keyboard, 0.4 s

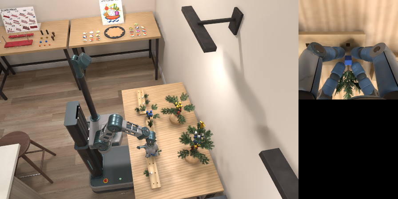R 0 1620 765, 1 100 0, 56 0 83, 24, tips 0 -22 157, 21 0 158, 0 21 158, -22 0 157. Base. Camera 1665, -1 77 63, 100 1 0

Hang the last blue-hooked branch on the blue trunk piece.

> x11 thumb 0 8 0 index -10 0 0 middle 0 -2 -1 ring 1 0 0
